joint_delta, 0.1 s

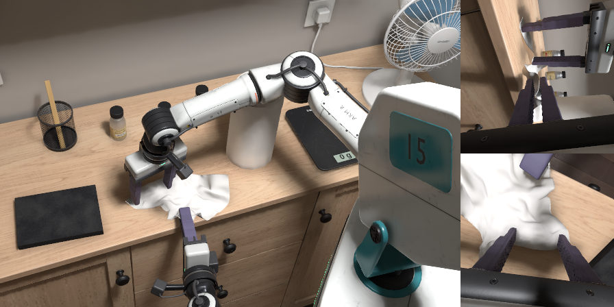R joints 102 29 -113 79 -85 74 -102, 578 -203 855, 13 -8 -99, 51 86 0, 76. L joints 47 23 -84 106 -19 -28 -19, 471 -161 873, 56 -81 -17, 10 -14 98, 12. Torso joints 306. Camera 176 516 1962, 19 -62 -76, -92 -39 9

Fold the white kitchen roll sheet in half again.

R499501500500500498500500 L500500500500500500500494
